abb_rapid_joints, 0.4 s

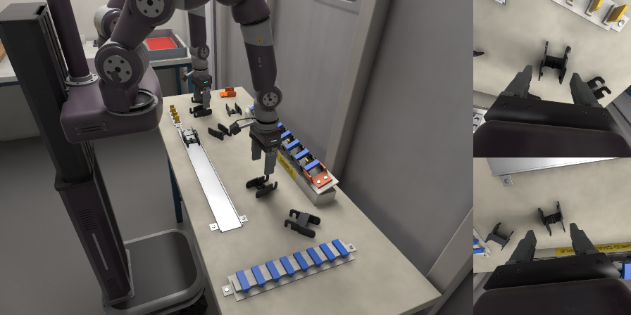R joints 17 34 31 101 0 14 -21, 393 -293 109, 0 0 -100, -7 100 0, 67. L joints 15 42 30 107 4 2 -8, 362 266 60, -1 0 -100, -19 98 0, 76. Torso joints 855. Base. Camera 50 -938 658, 30 75 -59, 93 -36 2
T_ROB_R: MoveAbsJ [17.5,33.6,30.9,101.4,-0.4,13.7,-21.1], vmax, fine, tool0;
T_ROB_R: g_MoveTo 67.5;
T_ROB_L: MoveAbsJ [14.6,41.9,29.7,106.6,3.7,2.1,-7.6], vmax, fine, tool0;
T_ROB_L: g_MoveTo 75.7;
Set_torso [855.0];
Set_base [0.0,0.0,0.0];

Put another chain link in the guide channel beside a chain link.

T_ROB_R: MoveAbsJ [26.9,39.2,27.4,93.0,-0.3,19.7,-7.3], vmax, fine, tool0;
